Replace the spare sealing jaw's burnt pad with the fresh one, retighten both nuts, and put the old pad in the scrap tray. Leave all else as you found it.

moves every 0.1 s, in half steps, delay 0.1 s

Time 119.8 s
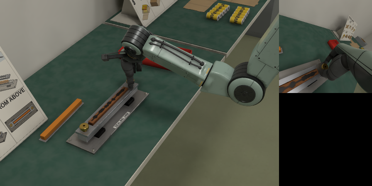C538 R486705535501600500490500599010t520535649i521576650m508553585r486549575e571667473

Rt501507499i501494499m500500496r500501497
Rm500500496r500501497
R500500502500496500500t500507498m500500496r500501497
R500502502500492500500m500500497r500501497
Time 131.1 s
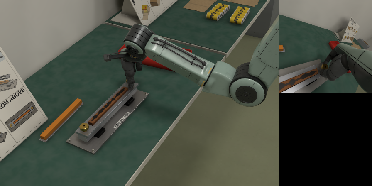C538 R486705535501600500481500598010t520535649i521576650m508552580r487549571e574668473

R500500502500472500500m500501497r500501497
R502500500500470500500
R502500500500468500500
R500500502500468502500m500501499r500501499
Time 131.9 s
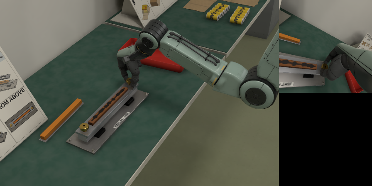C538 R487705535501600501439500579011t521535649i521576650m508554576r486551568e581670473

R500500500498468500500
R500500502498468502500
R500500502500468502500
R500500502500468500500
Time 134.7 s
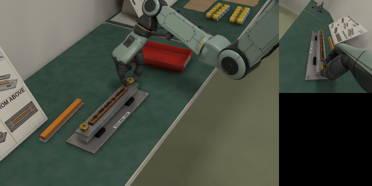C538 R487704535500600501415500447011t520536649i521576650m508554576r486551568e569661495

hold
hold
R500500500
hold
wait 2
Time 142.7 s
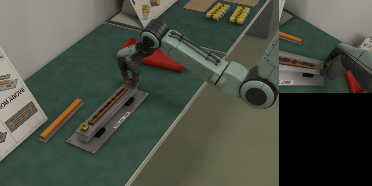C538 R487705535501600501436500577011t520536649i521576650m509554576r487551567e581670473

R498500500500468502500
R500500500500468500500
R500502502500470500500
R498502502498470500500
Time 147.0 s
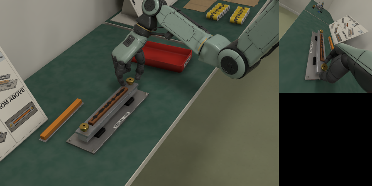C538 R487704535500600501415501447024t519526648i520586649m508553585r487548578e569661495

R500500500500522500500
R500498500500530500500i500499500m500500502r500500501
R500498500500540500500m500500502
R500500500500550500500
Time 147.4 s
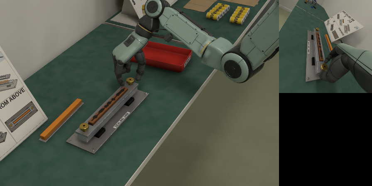C538 R487704535501600500407501464024t520526648i520587650m508553588r487548580e573664490

R500500500502556500500
R500498498502558500500
R500498498502558502500
R500500500502558502500
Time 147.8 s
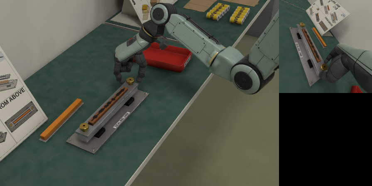C538 R487704535501600500400501507024t520526648i520586650m508553589r487548580e579668482

R500502500502558500500
R500500500500558500500
R500500500500558500500
R500502500502558498500
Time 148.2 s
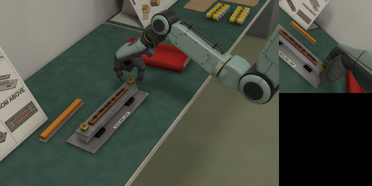C538 R487704535500600499413500550024t520526648i520586650m508553589r487548580e582670475

R498502500502558498500
R498502498502558500500
R500502498502558500500
R500502500502558500500
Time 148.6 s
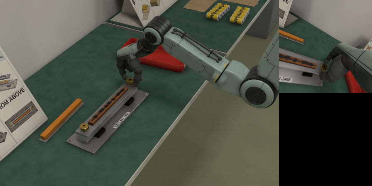C538 R487704535500600500444500583024t520526648i520586650m508553589r487548580e580670472

R498502500500554498500
R498502500500546498500
R498500500500536498500
R500502498500526498500
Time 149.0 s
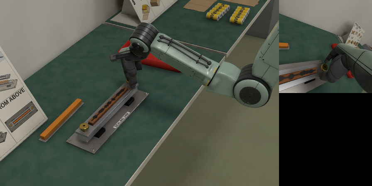C538 R487704535500600500479499598024t520526648i520586650m508553589r487548580e573668473

R500500498500518500500
hold
R500500500
hold
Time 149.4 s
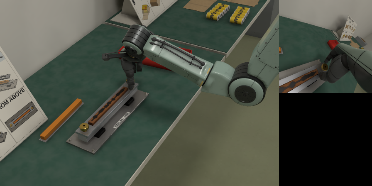C538 R486704535500600500490500599024t520526648i520586650m508553589r487548580e572667473

Rt500502501i500496500
Rt500502500i500496499
Rt500507499i501492498m500500498r500500498
Rt500502500i500499500m500500501r500501500
Rt500503500i500498500m500500501r500500499
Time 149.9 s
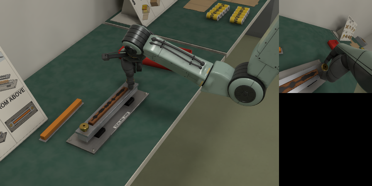C538 R486705535500600500489500599017t520530648i520580649m508553588r487548579e572667473

Rt499498501i499503501r500500501
Rt500502500i500498500
Rt500506500i501495500
Rt500506500i501491500
Rt500505500i500496500
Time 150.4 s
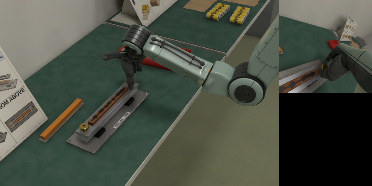C538 R486705535500600500489500599012t520534649i521578650m508552590r487548580e572667473

Rt500502499i500499499
Rt501508498i501494498m500500498r500500498
Rt501514496i502488496m500499496r500500496
Rt501515496i502486496
Rt501515496m500500496r500500496
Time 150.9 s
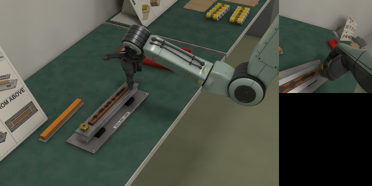C538 R486705535500600500489500599010t520536648i521576649m508552586r487548576e572667473

Rm500500496r500500497
Rm500500496r500500497
Rm500500496r500501497
hold
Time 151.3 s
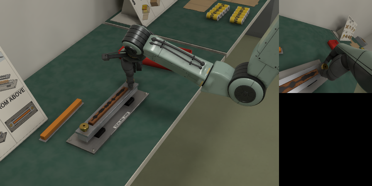C538 R486705535500600500489500599010t520536648i521576649m508552582r487549572e572667473

R500500500500498500500m500500496r500501497
R500500500500494500500
R500500500500490500500m500501497r500501497
R502500500500486500500
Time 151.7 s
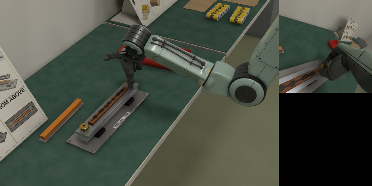C538 R486705535500600500485500599010t520536648i521576649m508552578r487550569e573668473

R502500500500482500500
R502500500500476500500m500501499r500501499
R502498500500472500500
R502500502500470500500
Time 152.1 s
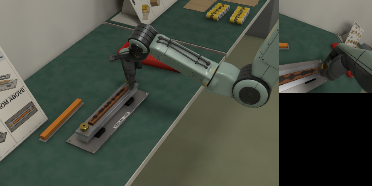C538 R487705535500600500468500595010t520536648i521577649m508554576r487551568e576669472

R500500502500468500500
R500500502500468500500
R500500502500468500500
R500500502500468500500
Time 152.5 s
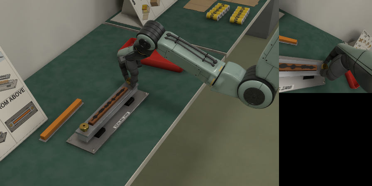C538 R487705535501600501446500584011t521536649i521576649m508554576r487551567e580670473

R500500500500468502500
R500498502500468502500
R500498502498468500500
R500500502498468500500
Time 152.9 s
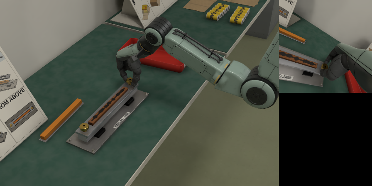C538 R487705535501600500427500568011t521536649i521576649m508554576r487551567e582670474

R500500502500468500500
R500500502500470500500
R500500502500470502500
R500500502500468502500
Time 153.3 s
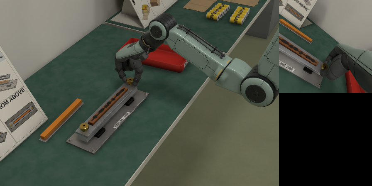C538 R487705535500600501413500549011t521535649i521576649m508554576r487551567e582670475

R500500502500468500500
R500500502498468500500t499515496
R500500502498468500500
R500498500500468500500
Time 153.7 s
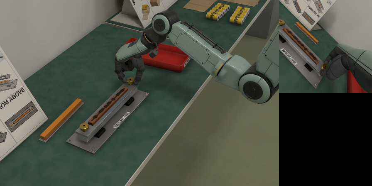C538 R487705535500600501404500526011t520536649i521576649m508554576r487551567e581669479

R500498502500468500500
R500498502498468500500
R500498502498468500500
R500498502500468500500
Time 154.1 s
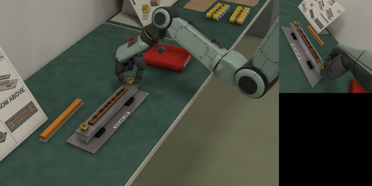C538 R487704535500600500400500502011t520536649i521576649m508554576r487551567e579668483

R500498502500468498500
R500498502498468498500
R500498502498468500500
R498496502500468500500
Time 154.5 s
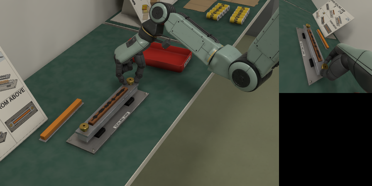C538 R487704535500600500403500477011t520536649i521576649m508554576r487551567e575665488

R498496502500468500500
R500496502498470500500
R500496502498474500500
R500496502500478500500
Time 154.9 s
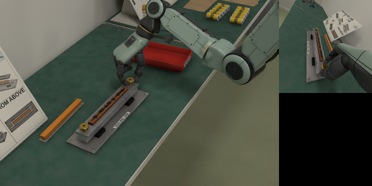C538 R487704535500600500410500456011t520536649i521576649m508554576r487551567e571662493

R500496502500484498500
R498496502500488498500
R498496502500492500500
R498496502500496500500
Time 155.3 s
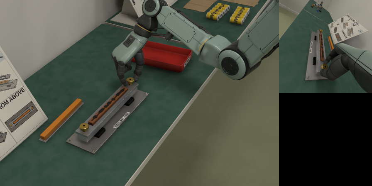C538 R487704535500600501415500447010t520536649i521577649m508554576r487551567e569661495

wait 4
Rt499508498i501492498
Rt500501500i500499500
Rt500499500i500501500
hold
Rt500500499i500501500
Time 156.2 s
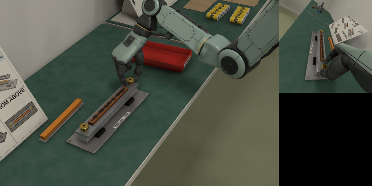C538 R487704535500600501415501447013t520534649i521578650m508554576r487551567e569660495

Rt500499500i500501500
Rt499496500i499505500
Rt499492500i499507500m500499506r500498505
Rm500500507r500497508
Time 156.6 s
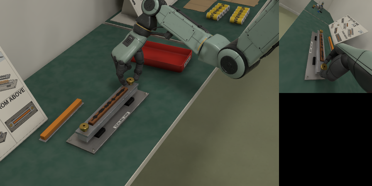C538 R487704535500600501415501447019t520530649i520583650m508554577r487551568e569660495

Rt500496500m500500507r500498509
Rm499500507r500499507
Rm500498505
R500500500500504500500t500501500m500499505r500500502
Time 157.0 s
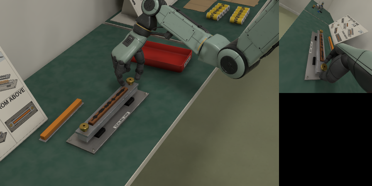C538 R487704535500600500415501447025t519526649i520586650m508553587r487548578e569660495

R500500500500512500500r500500501
R502500500500522500500r500500501
R502500498500530500500
R500500498500540500500
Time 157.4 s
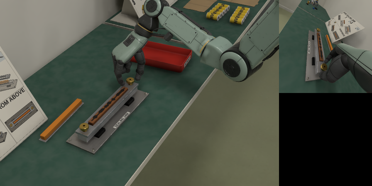C538 R487704535501600500408501461023t520527649i520586650m508552589r487548579e572663492

R500498498500550500500
R500498500502556500500
R500500500502558500500
R502500500502558502500
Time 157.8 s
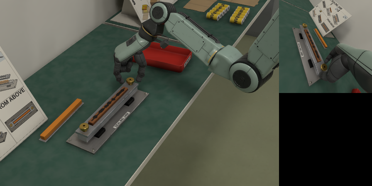C538 R487704535501600500400501501023t519527649i520586650m508552589r487548580e578667484

R500500500502558502500
R500500498502558500500
R500500498502558500500
R498500500502558500500
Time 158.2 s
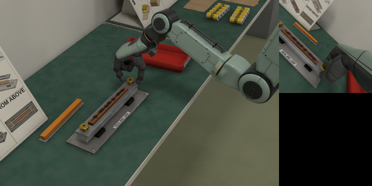C538 R487703535500600500411500545023t519527649i520586650m508552589r487548580e582670476

R498502500500558500500
R498502500500558500500
R500502500502558498500
R500502498502558498500
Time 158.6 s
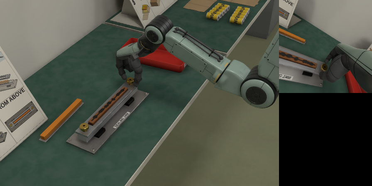C538 R487704535500600500439500579023t519527649i520586650m508552589r487548580e581670473

R498502498500558500500
R500502500500554498500
R500502500500546498500
R500502500500536498500
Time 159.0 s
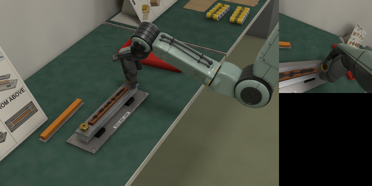C538 R487704535500600500476500597023t519527649i520586650m508552589r487548580e575669473

R500502498500526498500
R500500500500518500500
hold
hold
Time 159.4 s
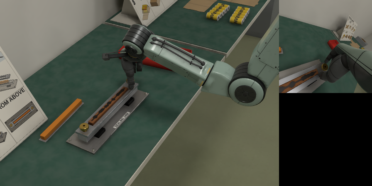C538 R487705535500600500490500599023t519527649i520586650m508552589r487548580e572667473

Rt500501500i500499500
hold
Rt500506499i500495499m500500499r500500499
R498500498500500498500t500502500i500498500m500500501r500500501
Rt500505500i500495500r500500501
R500500500t500506501i501494501r500500501
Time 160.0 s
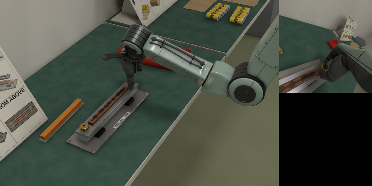C538 R486704535501600500490500599018t520530648i520583650m508552589r487548580e571667473

Rt500510500i501490500
Rt500502500i500498500r500500499
Rt500507498i501493498m500500497r500500497
Rt501512496i502487496m500499496r500500496
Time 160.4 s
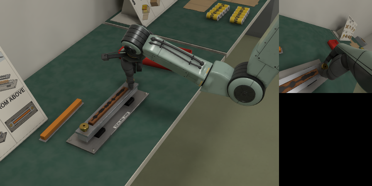C538 R487705535501600500490500599011t520535649i520578650m508552590r487548579e571667473

Rt501515496i502485496
R500498500500496500500t501515496i502485496m500500496r500500496
R500498500500492500500m500500496
R500498500500488500500m500500496r500500497
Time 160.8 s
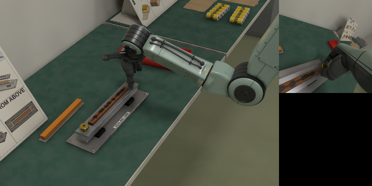C538 R487705535501600500487500599009t520536649i521577650m508552584r487548574e572668473

R500498500500484502500m500500496r500501497
R500498500500478502500
R502498500500474500500m500500496r500501497
R500498500500470500500
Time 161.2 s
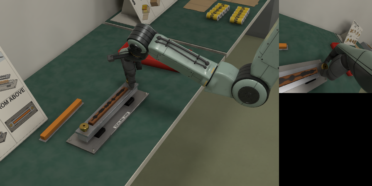C538 R487704535501600500471500596009t520536649i521577650m509552580r487549571e575669473

R500500500500468500500m500501497r500501497
R500498500500468500500
R500498500500470502500
R500500500500470502500m500501499r500502499
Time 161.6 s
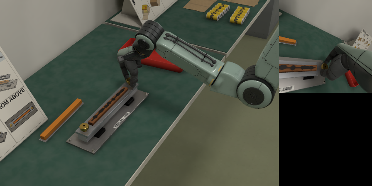C538 R487705535501600501449500586010t520536649i521577650m509553577r487550568e579670472

R500498500500468500500
R500498500500468500500
R500498500498468500500
R500498500498468500500
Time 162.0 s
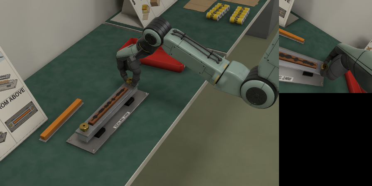C538 R487704535501600500429500571010t520536649i521577650m509554576r487552567e581670473

R500500500500468502500
R500500500500468502500
R500498500500468500500
R500498500498470500500
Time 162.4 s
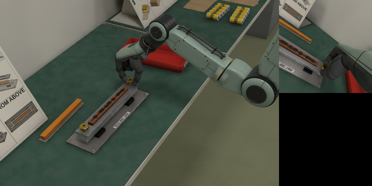C538 R487704535501600501414500551010t520536649i521577650m509554576r487552567e582670475

R500500500498470500500
R500500502500468500500
R500498500500468500500
R500498500498468500500
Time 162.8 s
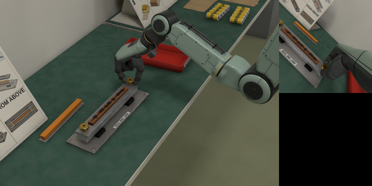C538 R487704535501600501404500529010t520536649i521577650m509554576r487552567e581669478

R498500500498468500500
R500498502500468500500
R500498500500468500500
R498498500498470500500
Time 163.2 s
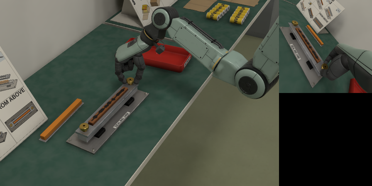C538 R487704535501600501400500504010t520536649i521576650m509554576r487552567e579668482

R500498500498470500500
R500498500500468500500
R500498500500468500500
R500496500498468500500
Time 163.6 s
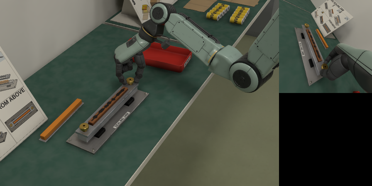C538 R487704535500600501402500480010t520536649i521576650m509554576r487552567e576666487

R498496500498468500500
R498496500500470500500
R498496500500474500500
R500494500500478498500
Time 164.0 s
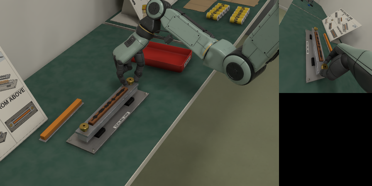C538 R487704535500600500409500458011t520535649i521576650m509554576r487552567e572663492

R500494500500480500500
R500494500500484500500
R500494500500490500500
hold
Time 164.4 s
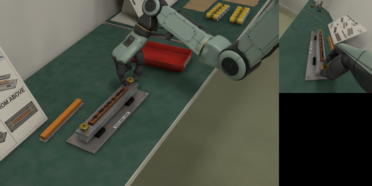C538 R487704535500600501415501448011t520535649i521576650m509554576r487552567e569661495

hold
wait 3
R500500500
hold
hold
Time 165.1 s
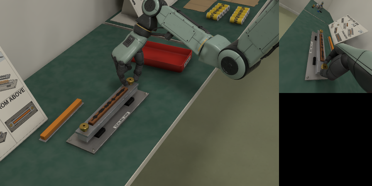C538 R487704535500600501415500448011t520535649i521576650m509554576r487552567e569661495

hold
R500500500
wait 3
Rt500512497i502490497
Rt500504499i501497499
Rt500499500i500501500
hold
Rt500499500
Rt500499500i500501500
Rt500497500i499503500
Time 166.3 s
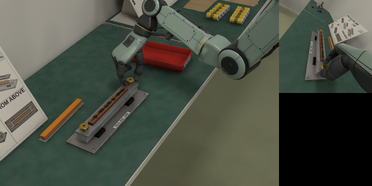C538 R487704535500600501415501448014t520533649i521578650m509554576r487552567e569661495

Rt500493500i499507500m500499504r500498503
Rt499493500m500499508r500497507
Rt499496500m500498509r500497508
Ri500503500m499500504r500498508
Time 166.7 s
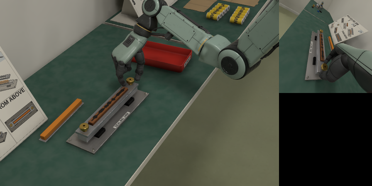C538 R487704535500600501415501448022t520526649i520583650m509552583r487549574e569661495

Ri500503500m499500503
Ri499504500m500500503r500500503
R500498498500508500500m500500503r500500502
R500496498500516500500m500500503
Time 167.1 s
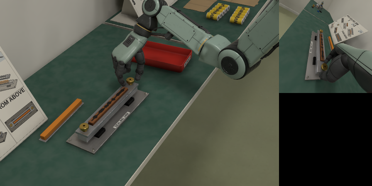C538 R487704535500600500414500450024t519526649i519586650m508552587r487548579e570661494

R500498498500526500500m500501502
R500498500500536500500i500499500
R500498500500546500500i500498500
R500500500500554500500
